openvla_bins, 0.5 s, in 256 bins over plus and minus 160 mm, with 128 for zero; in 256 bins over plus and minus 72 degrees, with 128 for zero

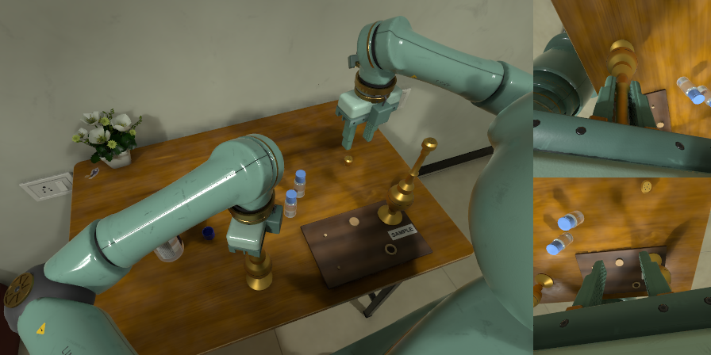R 193 -82 661, 2 61 79, 90 -36 25, 44. L -19 115 550, 2 61 79, 20 -78 59, 18. Camera 678, -2 -61 -79

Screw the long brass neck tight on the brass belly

128 128 128 128 128 128 101 128 126 125 128 128 128 74
